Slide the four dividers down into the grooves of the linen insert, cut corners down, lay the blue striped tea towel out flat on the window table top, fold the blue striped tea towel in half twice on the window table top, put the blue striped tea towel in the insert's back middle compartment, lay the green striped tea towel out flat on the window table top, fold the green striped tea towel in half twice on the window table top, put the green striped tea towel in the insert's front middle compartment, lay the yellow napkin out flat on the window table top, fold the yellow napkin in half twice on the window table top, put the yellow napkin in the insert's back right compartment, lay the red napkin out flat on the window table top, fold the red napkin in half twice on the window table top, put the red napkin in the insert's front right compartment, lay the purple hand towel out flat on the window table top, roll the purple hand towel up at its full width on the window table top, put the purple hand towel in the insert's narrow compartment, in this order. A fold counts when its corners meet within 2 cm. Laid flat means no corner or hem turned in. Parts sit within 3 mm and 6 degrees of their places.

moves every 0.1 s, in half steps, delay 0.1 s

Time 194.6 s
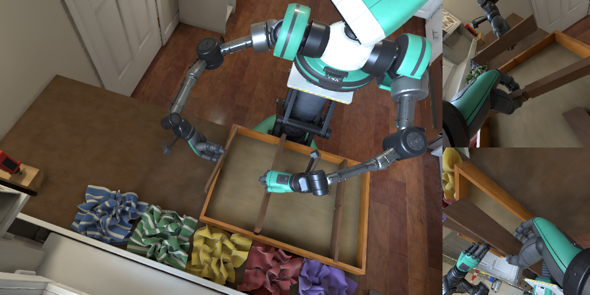C561 R523724365595500469500600500044t514514624i521573625m504572625r488569622l473568609e510690459 L569733342499599511595504469010t514465624i522440625m507439625r490457556l478458551e669681357

hold
L499498502500498500500
Lt504473489m499511495
L500500500
L500500500
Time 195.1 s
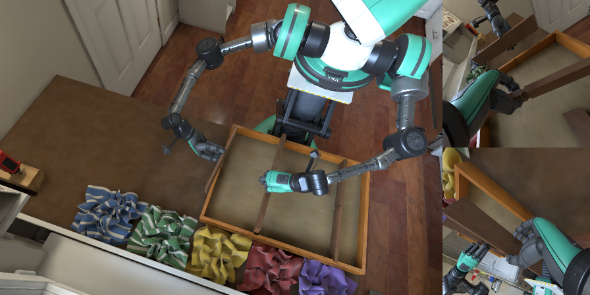C561 R523724365595500469500600500044t514514624i521573625m504572625r488569622l473568609e510690459 L569733342499599511595504470010t514465624i522440625m507439625r490457556l478458551e669681357

L498502501
hold
L499500502500498500500
hold
L502498501500496500500
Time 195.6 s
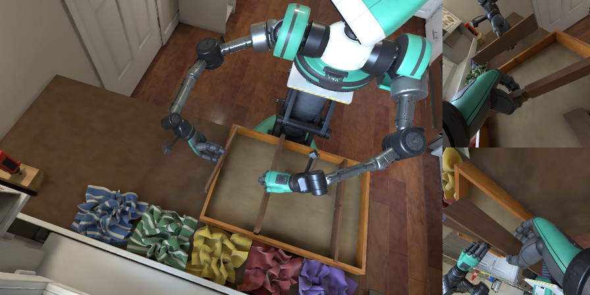C561 R523724365595500469500600500044t514514624i521573625m504572625r488569622l473568609e510690459 L568733342499599511595504470010t514465624i522441625m506440625r490457556l478458551e669681357

hold
L499498502
L499498502500498500500
hold
L502498501500496500500
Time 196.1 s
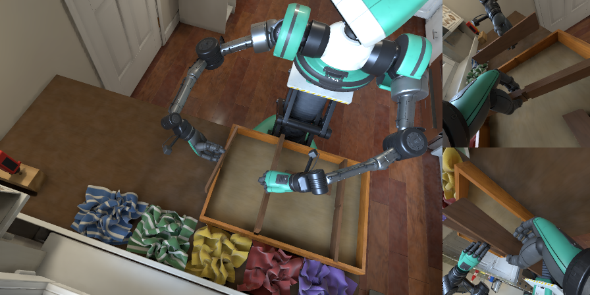C561 R523724365595500469500600500044t514514624i521573625m504572625r488569622l473568609e510690459 L568734342499599511596504472010t513465624i522441625m506439625r490457556l478458551e669681357

hold
L499498502500498500500
L499498502500498500500t506473489m499512495
hold
L500498500500496500500
